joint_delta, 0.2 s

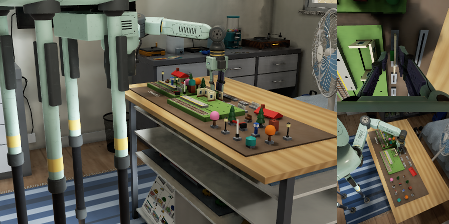R joints -47 106 92 106 75 84 -129, 710 -59 58, 0 0 -100, 95 -32 0, 24. Torso joints 618. Base. Camera -673 -1133 478, 68 67 -29, 70 -71 0

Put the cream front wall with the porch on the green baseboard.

R500500500501500500500476 B500500500
